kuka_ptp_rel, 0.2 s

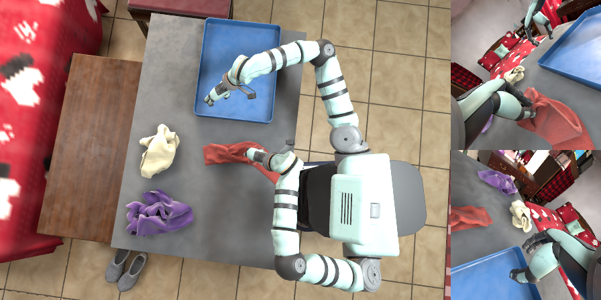R joints 91 102 -53 96 126 -77 23, 591 -398 942, 0 -1 -100, 94 34 -1, 45, tips 13 11 104, 18 68 105, 4 68 105. L joints 141 21 -83 94 102 -87 120, 475 -196 927, 3 -12 -99, -96 29 -6, 0, tips 12 -30 106, 18 -43 106, 2 -41 106. Torso joints 79. Base. Camera 578 -80 2034, 0 -12 -99, -100 4 0

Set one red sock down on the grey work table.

L: PTP_REL {A1 -0.73, A2 -1.33, A3 -1.00, A4 -3.39, A5 -1.19, A6 0.31, A7 1.21}
